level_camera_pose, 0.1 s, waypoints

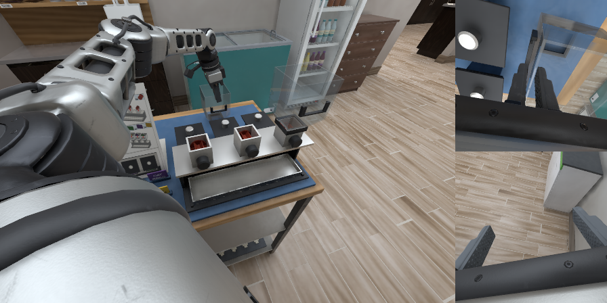R 516 48 -68, 80 53 29, 52 -36 -77, 110. L -39 354 647, 17 98 5, -30 0 95, 13. Base. Head 45 46. Camera 510, 0 72 70, 100 0 0
R629512233580553529552464423110 L490589412517598505470500595013 B500500500 E500500

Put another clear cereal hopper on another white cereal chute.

E499500
